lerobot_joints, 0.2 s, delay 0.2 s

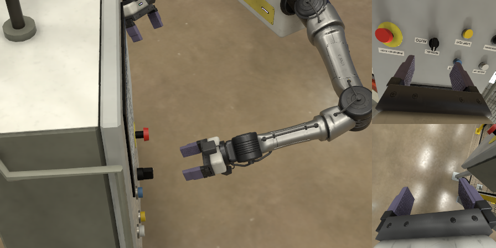R joints 73 27 -54 102 -81 89 -42, 493 -30 1453, -13 58 -81, 92 37 12, 94. L joints 55 72 -64 93 118 -11 -41, 630 430 1353, 86 -43 -27, 44 90 0, 74. Torso joints 659. Camera 1198 1379 2689, -35 -59 -73, -85 52 -1
{"right_j1.pos": 73.4, "right_j2.pos": 26.9, "right_j3.pos": -54.3, "right_j4.pos": 101.5, "right_j5.pos": -80.6, "right_j6.pos": 89.1, "right_j7.pos": -42.0, "right_grip.pos": 100, "left_j1.pos": 55.1, "left_j2.pos": 71.7, "left_j3.pos": -64.4, "left_j4.pos": 92.7, "left_j5.pos": 118.5, "left_j6.pos": -10.8, "left_j7.pos": -40.9, "left_grip.pos": 79, "t1.pos": 659.3}

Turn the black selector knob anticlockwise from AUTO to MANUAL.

{"right_j1.pos": 73.5, "right_j2.pos": 26.8, "right_j3.pos": -54.3, "right_j4.pos": 101.5, "right_j5.pos": -80.6, "right_j6.pos": 89.1, "right_j7.pos": -42.0, "right_grip.pos": 100, "left_j1.pos": 55.5, "left_j2.pos": 71.8, "left_j3.pos": -64.5, "left_j4.pos": 92.5, "left_j5.pos": 118.3, "left_j6.pos": -11.7, "left_j7.pos": -40.5, "left_grip.pos": 86, "t1.pos": 659.3}
